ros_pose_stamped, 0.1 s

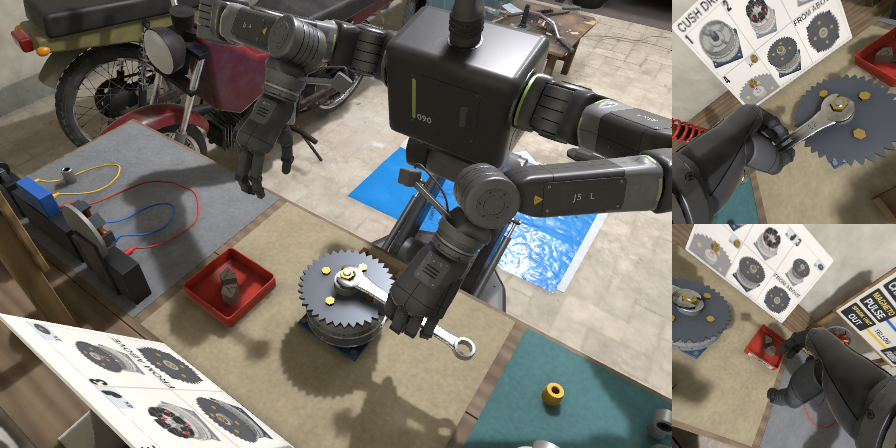R 520 -123 183, 0 0 -100, 100 -1 0, 59, tips 15 10 124, 24 83 125, 6 84 125, -10 40 66, -21 39 59. L 573 178 103, -9 -13 -99, -99 8 8, 5, tips 17 -35 123, 21 -55 123, 4 -54 122, -12 -54 121, -28 -59 110. Base. Camera 976 347 713, -57 -42 -70, -59 81 0
right_pose: {position: {x: 0.5204, y: -0.1229, z: 0.1826}, orientation: {x: 0.709, y: 0.705, z: 0.000, w: 0.000}}
right_gripper: {position: 0.0585}
right_thumb: {thumb_x: 0.0155, thumb_y: 0.0100, thumb_z: 0.1244}
right_index: {index_x: 0.0238, index_y: 0.0834, index_z: 0.1252}
right_middle: {middle_x: 0.0061, middle_y: 0.0835, middle_z: 0.1249}
right_ring: {ring_x: -0.0098, ring_y: 0.0400, ring_z: 0.0661}
right_little: {little_x: -0.0215, little_y: 0.0391, little_z: 0.0594}
left_pose: {position: {x: 0.5732, y: 0.1776, z: 0.1030}, orientation: {x: 0.679, y: -0.730, z: 0.018, w: 0.077}}
left_gripper: {position: 0.0048}
left_thumb: {thumb_x: 0.0171, thumb_y: -0.0351, thumb_z: 0.1231}
left_index: {index_x: 0.0211, index_y: -0.0554, index_z: 0.1233}
left_middle: {middle_x: 0.0043, middle_y: -0.0544, middle_z: 0.1223}
left_ring: {ring_x: -0.0124, ring_y: -0.0541, ring_z: 0.1207}
left_little: {little_x: -0.0280, little_y: -0.0589, little_z: 0.1096}
base: {forward: 0.0000, left: 0.0000, turn_left: 0.000}

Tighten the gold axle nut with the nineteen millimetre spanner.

right_pose: {position: {x: 0.5209, y: -0.1229, z: 0.1822}, orientation: {x: 0.709, y: 0.705, z: 0.000, w: 0.000}}
right_thumb: {thumb_x: 0.0156, thumb_y: 0.0093, thumb_z: 0.1243}
right_index: {index_x: 0.0238, index_y: 0.0836, index_z: 0.1252}
right_ring: {ring_x: -0.0098, ring_y: 0.0400, ring_z: 0.0657}
right_little: {little_x: -0.0214, little_y: 0.0388, little_z: 0.0595}
left_pose: {position: {x: 0.5912, y: 0.1773, z: 0.1044}, orientation: {x: 0.626, y: -0.776, z: 0.011, w: 0.079}}
left_gripper: {position: 0.0000}
left_thumb: {thumb_x: 0.0187, thumb_y: -0.0616, thumb_z: 0.1114}
left_index: {index_x: 0.0200, index_y: -0.0445, index_z: 0.1193}
left_middle: {middle_x: 0.0043, middle_y: -0.0521, middle_z: 0.1217}
left_ring: {ring_x: -0.0123, ring_y: -0.0522, ring_z: 0.1201}
left_little: {little_x: -0.0276, little_y: -0.0568, little_z: 0.1091}
